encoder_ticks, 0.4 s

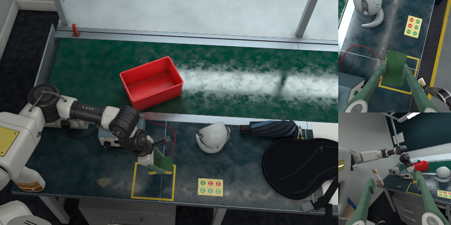R joints 33 66 -1 142 -30 21 -99, 406 -149 368, 20 98 -7, 97 -21 -12, 124. L joints 110 33 -84 96 -72 -18 -71, 647 159 100, 29 -21 -93, -63 -77 -2, 42. Torso joints 409. Camera 270 -341 1557, 33 39 -86, 76 -65 -1
2427,2798,2035,3668,1706,2290,923,124,3297,2419,1093,3142,1233,1847,1242,42,409

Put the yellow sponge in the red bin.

2428,2797,2034,3668,1705,2289,923,124,3427,2483,1035,3139,1233,1937,1265,40,409
